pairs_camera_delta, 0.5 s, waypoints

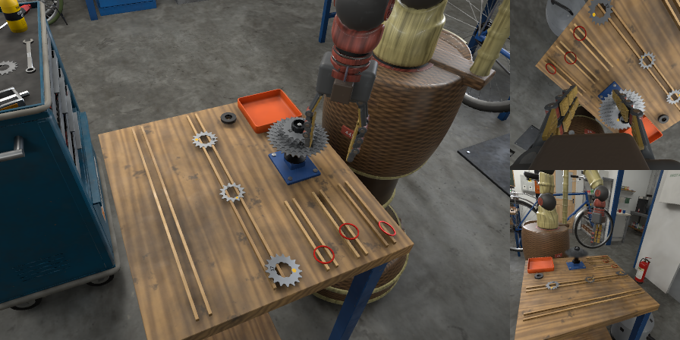R 150 -54 764, -3 69 72, -95 -25 19, 74. Base. Camera 668, 3 -70 -71

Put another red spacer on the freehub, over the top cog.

position x=+44 y=+122 z=-9 rotation rx=+0.4 ry=-24.2 rz=-25.5 grip=-20 | base forward=+0 left=+0 turn_left=+0.0
